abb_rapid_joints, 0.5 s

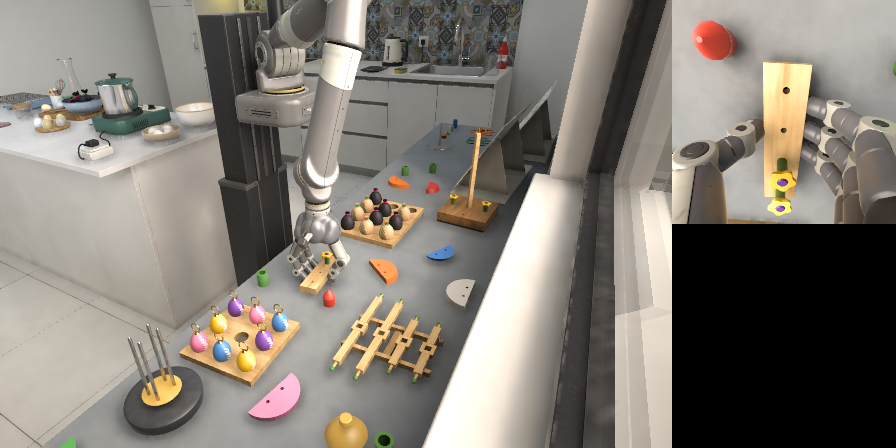R joints 25 59 -20 120 -96 -20 -116, 340 -288 824, -2 1 -100, -99 -10 2, 39, tips 0 -32 176, 30 30 178, 0 30 178, -30 30 178. Torso joints 923. Base. Camera 840 -1044 1451, -45 76 -48, 87 49 -3
MoveAbsJ [25.3,59.3,-20.5,120.2,-96.0,-20.1,-115.7], vmax, fine, tool0;
g_MoveTo 38.7;
Set_thumb [0.0,-32.1,175.5];
Set_index [30.3,30.1,177.6];
Set_middle [0.0,30.0,177.9];
Set_ring [-30.3,30.0,177.9];
Set_torso [922.6];
Set_base [0.0,0.0,0.0];

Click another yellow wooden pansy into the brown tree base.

MoveAbsJ [24.8,59.7,-20.8,119.9,-96.5,-20.3,-114.6], vmax, fine, tool0;
g_MoveTo 49.8;
Set_thumb [0.0,-39.5,175.8];
Set_index [30.3,37.6,177.8];
Set_middle [0.0,37.7,178.2];
Set_ring [-30.3,37.6,178.2];
Set_base [-0.1,0.0,0.0];
